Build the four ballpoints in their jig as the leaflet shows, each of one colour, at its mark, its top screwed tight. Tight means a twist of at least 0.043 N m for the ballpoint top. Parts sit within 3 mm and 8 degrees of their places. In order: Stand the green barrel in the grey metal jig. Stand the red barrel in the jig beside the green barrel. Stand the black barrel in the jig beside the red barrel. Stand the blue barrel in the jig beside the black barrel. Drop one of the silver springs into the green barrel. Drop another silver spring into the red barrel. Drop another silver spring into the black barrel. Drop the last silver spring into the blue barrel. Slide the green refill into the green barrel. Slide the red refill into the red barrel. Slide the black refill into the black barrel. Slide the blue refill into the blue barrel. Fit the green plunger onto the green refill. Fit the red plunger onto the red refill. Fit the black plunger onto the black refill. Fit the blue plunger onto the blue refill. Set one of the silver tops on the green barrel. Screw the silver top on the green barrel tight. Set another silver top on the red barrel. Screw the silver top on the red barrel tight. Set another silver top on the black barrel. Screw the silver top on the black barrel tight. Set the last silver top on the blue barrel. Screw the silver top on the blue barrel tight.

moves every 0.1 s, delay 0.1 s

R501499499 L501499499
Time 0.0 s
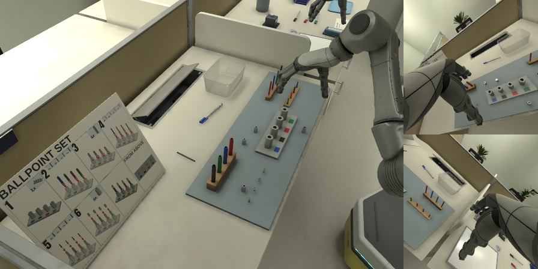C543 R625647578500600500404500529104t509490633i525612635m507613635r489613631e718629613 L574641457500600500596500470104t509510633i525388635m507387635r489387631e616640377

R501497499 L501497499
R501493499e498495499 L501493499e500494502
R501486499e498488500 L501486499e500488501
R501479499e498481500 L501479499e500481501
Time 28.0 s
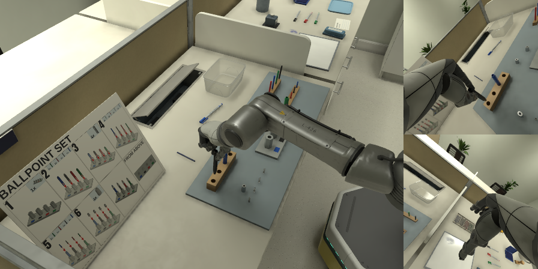C543 R620607600500600500411500546104t509490633i525612635m507613635r489613631e718589618 L512670424496600505554507416000t516463634i517440635m507453574r489456565e601616354

L542475541t501484494m500500497r500499497
L546487546t501484494m500500497
L547494547t501484494m500499497r500499498
L548500547t501484495
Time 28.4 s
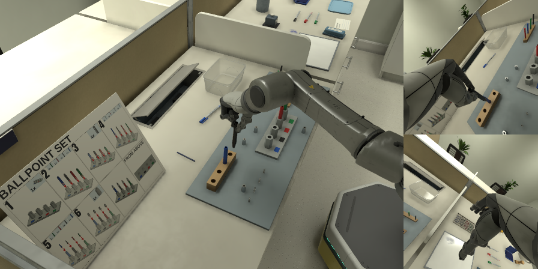C543 R620607600500600500411500546104t509490633i525612635m507613635r489613631e718589618 L525659437496600505554506416000t516462634i517440635m507452570r489455562e602611351

L548504546t501484495r500499499
L547508546t501484495
L546511545t501484495
L541514540t501484494i503516493
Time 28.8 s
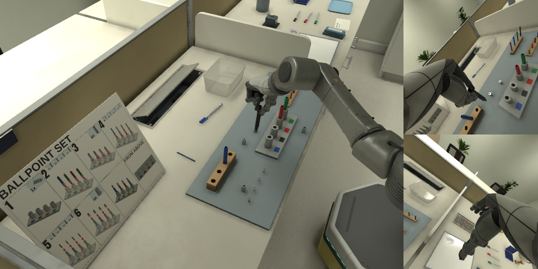C543 R620607600500600500411500546104t509490633i525612635m507613635r489613631e718589618 L544659457496600505554506416001t516462634i518440635m507451568r489454560e600619355

L535516534501500500500t501484494
L525517524t501484495
L515515514501501500500t501484495i502516494
L507510506t501484495
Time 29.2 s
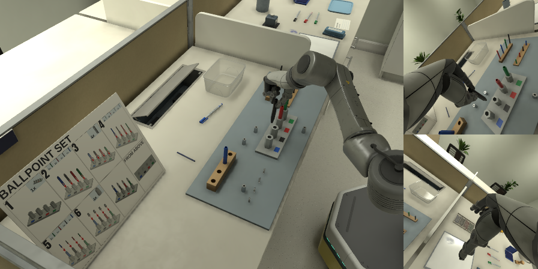C543 R620607600500600500411500546104t509490633i525612635m507613635r489613631e718589618 L561666473496600506554507416001t516463634i518440635m507451568r489454560e598631364

Lt501484494
Lt501484495
L501499499t501484495
Lt501484495
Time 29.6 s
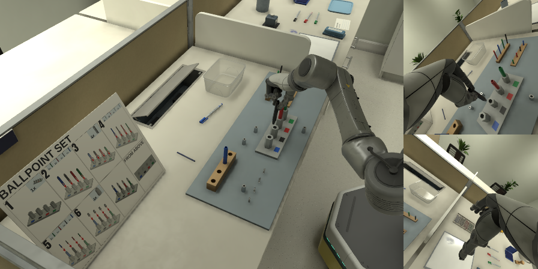C543 R620607600500600500411500546104t509490633i525612635m507613635r489613631e718589618 L562669475496600506553507416000t516462634i517440635m507452568r489454560e598634365

Lt501484494
Lt501484494
L501499498t501484494
Lt501484495
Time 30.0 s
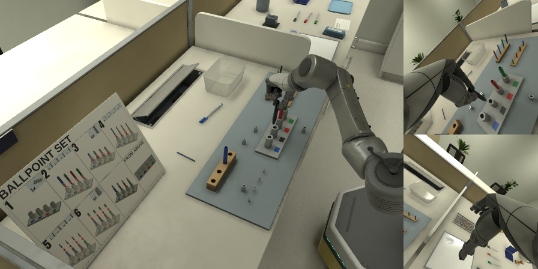C543 R620607600500600500411500546104t509490633i525612635m507613635r489613631e718589618 L562669475496600506553507416000t516462634i517440635m507452568r489454560e598634365

Lt501484495
Lt501484495
Lt501484495
L503503501499499500500t501484494
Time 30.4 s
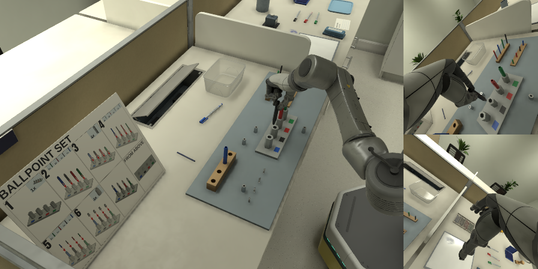C543 R620607600500600500411500546104t509490633i525612635m507613635r489613631e718589618 L562669475496600506553507416001t516462634i517440635m507452568r489454560e598634365

L506509504t501484494
L508513505499500499500t501484494
L505514503t501484495
L502516500t500484495
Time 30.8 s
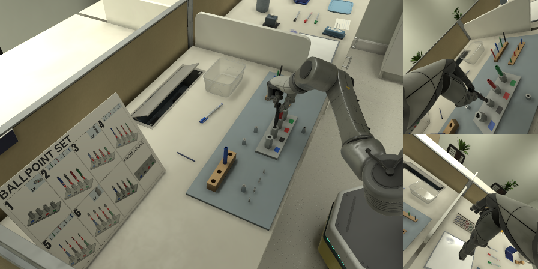C543 R620607600500600500411500546104t509490633i525612635m507613635r489613631e718589618 L564672476497600505554506416000t516462634i517440635m507452568r489454560e599636366

L501519499t500484495
L500520499t500484494
L500519499t500484494
L501514499t500492497i501508497
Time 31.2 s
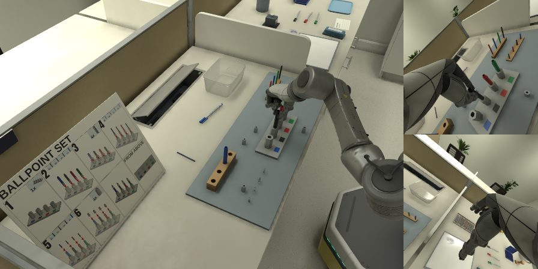C543 R620607600500600500411500546104t509490633i525612635m507613635r489613631e718589618 L564681476497600505554506416000t516462634i517440635m507452568r489454560e601641367

L501509499t500500501i500501500
L501504500t500501500i500499500
hold
Lt500500499i500499499
